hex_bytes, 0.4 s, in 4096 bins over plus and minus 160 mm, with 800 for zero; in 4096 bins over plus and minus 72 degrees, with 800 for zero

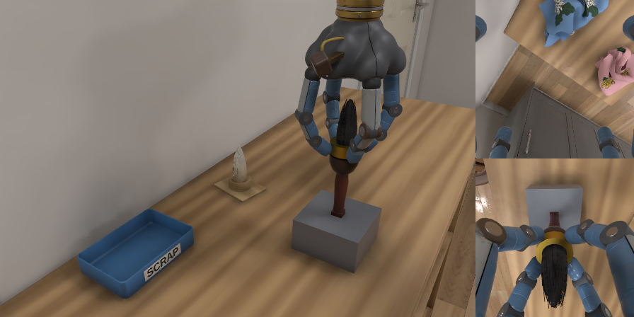R 157 271 568, 0 100 0, -17 0 99, 42, tips 0 -31 179, 30 1 179, 0 31 179, -31 -1 179. L -400 165 126, 0 100 0, 68 0 73, 195, tips 0 110 179, 110 0 179, 0 -110 179, -110 0 179. Camera 461, -1 46 89, 100 2 0

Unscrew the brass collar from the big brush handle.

80280D7F67FA7FE378DF58008AA7A871D7F77788067187828E280776B800800800800800800000800800800800800800800800800800800800
